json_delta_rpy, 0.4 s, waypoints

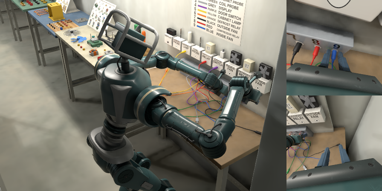R 476 -379 249, 69 15 -71, 22 -98 0, 30. L 647 -77 69, 72 1 -69, 1 -100 0, 25. Base. Camera -543 -1132 1021, 43 73 -53, 85 -52 -4

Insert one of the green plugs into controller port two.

{"right": {"position": {"x": 0.1, "y": 0.0, "z": 0.0}}, "left": {"position": {"x": -9.8, "y": -0.1, "z": 8.5}, "rotation": {"roll": 0.1, "pitch": 0.1, "yaw": 0.1}}}
